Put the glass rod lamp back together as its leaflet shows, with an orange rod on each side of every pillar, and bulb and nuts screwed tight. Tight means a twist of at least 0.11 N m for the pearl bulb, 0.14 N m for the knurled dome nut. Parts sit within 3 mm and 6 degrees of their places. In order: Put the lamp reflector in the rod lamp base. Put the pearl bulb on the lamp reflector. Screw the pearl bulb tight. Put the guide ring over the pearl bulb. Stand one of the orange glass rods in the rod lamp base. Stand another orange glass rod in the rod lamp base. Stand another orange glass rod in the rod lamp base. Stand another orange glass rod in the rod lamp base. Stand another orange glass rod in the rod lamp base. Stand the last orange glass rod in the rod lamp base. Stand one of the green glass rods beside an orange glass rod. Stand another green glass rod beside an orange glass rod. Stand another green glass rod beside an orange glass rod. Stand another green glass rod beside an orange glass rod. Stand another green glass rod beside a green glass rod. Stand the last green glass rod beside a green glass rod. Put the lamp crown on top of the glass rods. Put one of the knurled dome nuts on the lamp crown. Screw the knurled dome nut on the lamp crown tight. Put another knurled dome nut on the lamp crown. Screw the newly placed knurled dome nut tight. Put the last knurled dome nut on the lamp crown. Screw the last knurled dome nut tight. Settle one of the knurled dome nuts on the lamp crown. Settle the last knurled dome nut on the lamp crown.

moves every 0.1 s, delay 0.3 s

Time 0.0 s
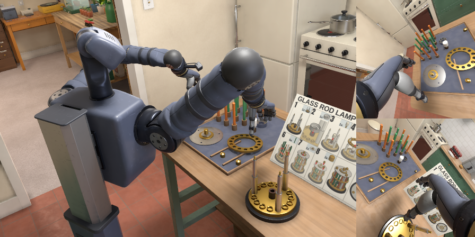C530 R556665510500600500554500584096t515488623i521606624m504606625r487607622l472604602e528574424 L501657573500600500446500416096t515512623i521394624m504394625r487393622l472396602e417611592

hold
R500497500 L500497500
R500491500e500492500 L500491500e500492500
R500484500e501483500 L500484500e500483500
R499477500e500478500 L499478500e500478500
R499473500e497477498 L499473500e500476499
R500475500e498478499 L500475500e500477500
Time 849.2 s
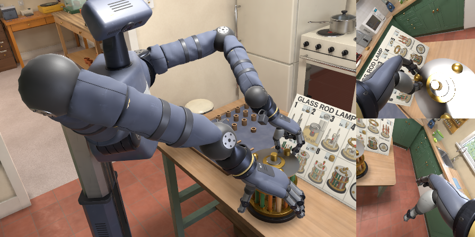C530 R534640384500600500600500496096t515488623i521606624m504606625r487607622l472604602e446548365 L574674479500600500401500512029t515475624i523431625m507431625r490460566l478461560e534597556

L500500501501481500500
L499500500500481500500
L500500500500482500500
L500500500500482500500
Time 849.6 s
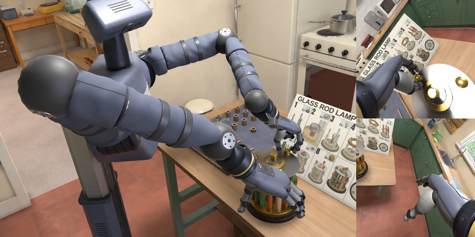C530 R534640384500600500600500496096t515488623i521606624m504606625r487607622l472604602e445549365 L574674480500600500401500484029t515475624i523431625m507431625r490460566l478461560e535597549

L499500500500481500500
L499500500501481500500
L500500500501481500500
L500500500500482500500
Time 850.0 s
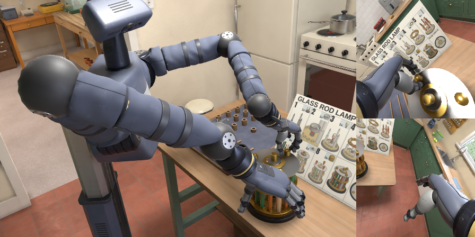C530 R534640384500600500600500496096t515488623i521606624m504606625r487607622l472604602e445549365 L574674480500600499408500460029t515475624i523431625m507431625r490460566l478461560e536598544

L500500501500482500500
L500500501500481500500
L500500500500481500500
L500500500500481500500
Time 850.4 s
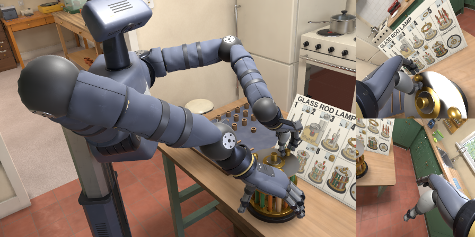C530 R534640384500600500600500496096t515488623i521606624m504606625r487607622l472604602e445549365 L574674480500600500426500433029t515475624i523431625m507431625r490460566l478461560e536601536

L499500499500481500500
L499500500500481500500
L500500500500482500500
L500499500500482500500
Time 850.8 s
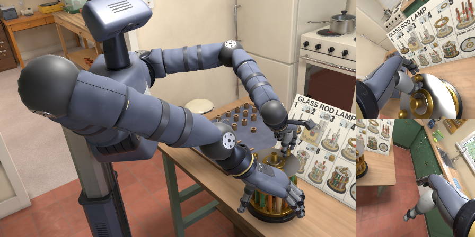C530 R534640384500600500600500496096t515488623i521606624m504606625r487607622l472604602e445549365 L574674480500600500448500414029t515475624i523431625m507431625r490460566l478461560e536603530

L500499500500481500500e498515489
L500500501500481500500
L499501501500481500500
L500500501501482500500
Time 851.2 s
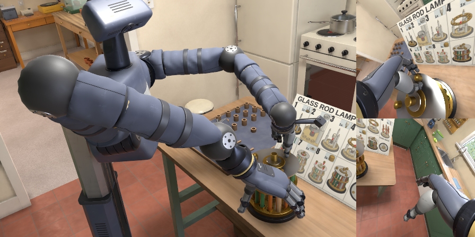C530 R534640384500600500600500496096t515488623i521606624m504606625r487607622l472604602e446548365 L574674479500600500474500403029t515475624i523431625m507431625r490460566l478461560e536608525

L500500500500482500500
L500500500500481500500
L499500500500481500500
L500501500500481500500e497499488
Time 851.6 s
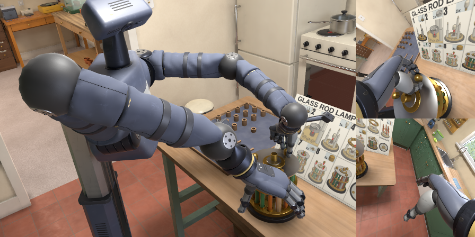C530 R534640384500600500600500496096t515488623i521606624m504606625r487607622l472604602e446548365 L574674480500600500502500400029t515475624i523431625m507431625r490460566l478461560e535611520

L500501500500481500500
L501499500500482500500e497496488
Re501499499 L500499500500482500500
L501498501500482500500
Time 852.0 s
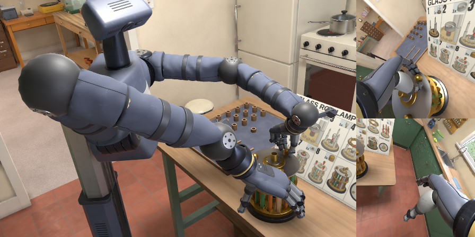C530 R534641384500600500600500496096t515488623i521606624m504606625r487607622l472604602e445549365 L574674480500600500531500405029t515475624i523431625m507431625r490460566l478461560e534612515

L500500501500484500500e497499491
L500501500500487500500
L500499500500490500500
L499500500499493500500e498499496
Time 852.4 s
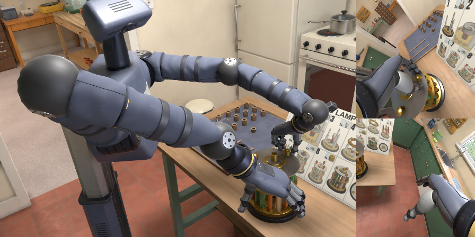C530 R534640384500600500600500496096t515488623i521606624m504606625r487607622l472604602e445548365 L574673479500600500553500415029t515475624i523431625m507431625r490460566l478461560e533611511

Re501498499 L500500500500496500500
L500500500500498500500e500498498
Re497504501
hold
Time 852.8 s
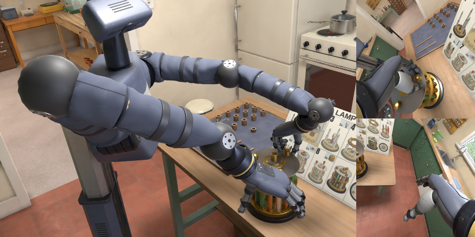C530 R534640384500600500600500496096t515488623i521606624m504606625r487607622l472604602e446548365 L574674479500600500566500425029t515475624i523431625m507431625r490460566l478461560e532611509

hold
hold
hold
Lt500496500i500504500m500504500
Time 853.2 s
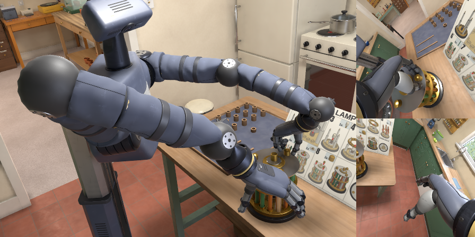C530 R534640384500600500600500496096t515488623i521606624m504606625r487607622l472604602e445548365 L574673479500600500568500426029t515475624i523431625m507431625r490460566l478461560e532610508

Lt500495500i500505500
L500500501t500495500i500505500m500504500
Lt500495500i500505500m500505500
Lt500501500i500505500
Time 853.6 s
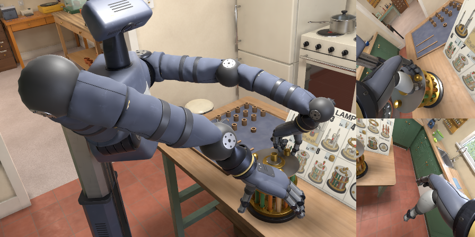C530 R534640384500600500600500496096t515488623i521606624m504606625r487607622l472604602e445549365 L574674479500600500568500426024t515473624i523434625m507434625r490460566l478461560e532610508

Lt500501500i500505500m500505500
Li500505500m500505500
Lt500498500i500501500m499500500
Lt501491498i499503499m499502499r500500499l500500499
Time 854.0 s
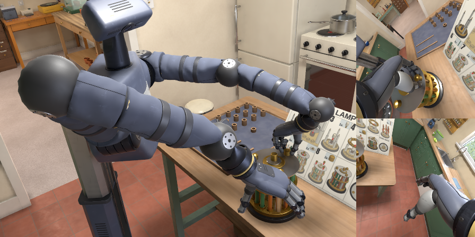C530 R534640384500600500600500496096t515488623i521606624m504606625r487607622l472604602e445549365 L574674479500600500568500426018t515472625i524439626m507438625r490460566l478461560e532610508

Lt501484495i499506497m499504497r500500497l501500497
Lt502481494i499508496m500507496
Lt501486496i499507497m500506497r500500497
Li498508498m500507498r500500497l501500497
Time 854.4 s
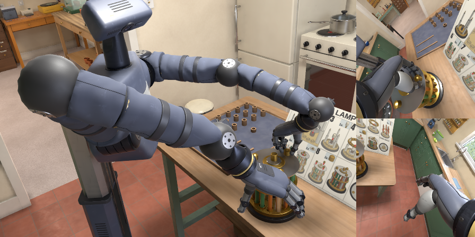C530 R534640384500600500600500496096t515488623i521606624m504606625r487607622l472604602e445549365 L574674480500600500568500426015t515470624i523440626m506440625r490460565l479461559e532610508

Lt501486496
Lm500506498r500500497
Lr500500497l500500498
L499500500500503500500
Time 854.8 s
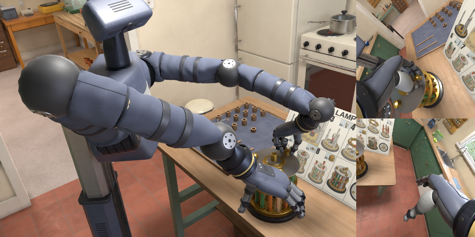C530 R534640384500600500600500496096t515488623i521606624m504606625r487607622l472604602e445549365 L574674480500600500568500426014t515470624i523441625m506441625r490460561l479461555e532610508

L499500500500506500500r500499497l500500498e502502505
Re500500500 L499500500500509500500
L499500500500511500500e502501507
L499500500500514500500t501483495i499509497m500506497r500499499l500499499
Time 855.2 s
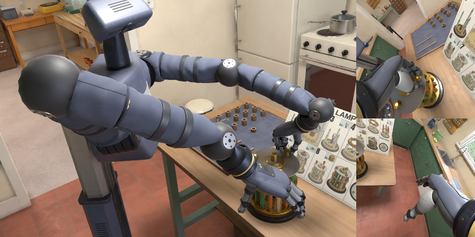C530 R534641384500600500600500496096t515488623i521606624m504606625r487607622l472604602e445549365 L574674480500600500564500423014t515470624i523441625m506441625r490460558l479461553e532610509

L499500500500517500500t500483495e504502511
Re500500500 L499500500500519500500r499499499
L499499500500519500500r499499499l500499499e503498511
L499500500500519500500
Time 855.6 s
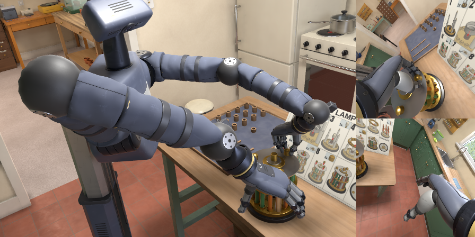C530 R534641384500600500600500496096t515488623i521606624m504606625r487607622l472604602e445549365 L574674479500600501547500412013t516469624i524441625m506441624r490459557l479460552e533611512

L499500501499519500500e504502513
Re499502500 L499499500500519500500
L500499500500518500500
L499499500500519500500
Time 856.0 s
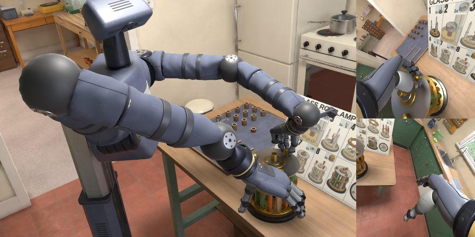C530 R534640384500600500600500496096t515488623i521606624m504606625r487607622l472604602e446548364 L574674479500600500520500402013t516469624i524441625m506441624r490458556l478459551e534610517

L500499501500519500500e503499514
Re500500500 L500499501500519500500
L499499501500519500500
L500499500500519500500
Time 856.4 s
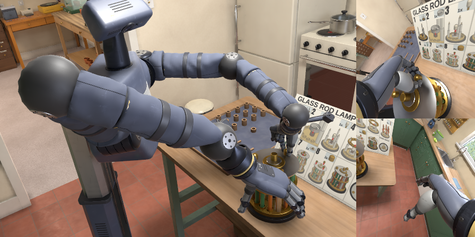C530 R534640384500600500600500496096t515488623i521606624m504606625r487607622l472604602e445549365 L574674479500600500495500400013t516469624i524441626m506441624r490458556l478459551e535609521

L500499500500518500500t498484495r500499500l500499500e502497513
L500499501500518500500
L500499501500519500500
L499499500500519500500
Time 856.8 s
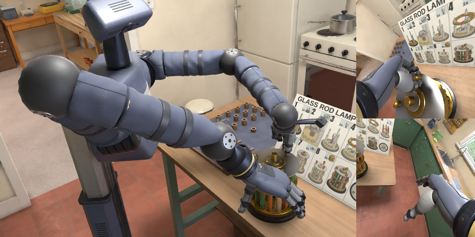C530 R534641384500600500600500496096t515488623i521606624m504606625r487607622l472604602e445549365 L574674479500600500464500407013t516469624i524441625m506441624r490458556l478459551e536608528

L499499500499519500500
L499499500499519500500
L499499500500519500500
L500499500500518500500
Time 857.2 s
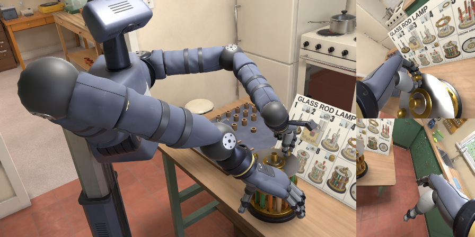C530 R534640384500600500600500496096t515488623i521606624m504606625r487607622l472604602e445549365 L574674479500600500438500421013t515469624i524441625m506440625r490457556l478458551e537605534

L500499500500518500500
L500499501500519500500
L499499501500519500500
L499499501500519500500
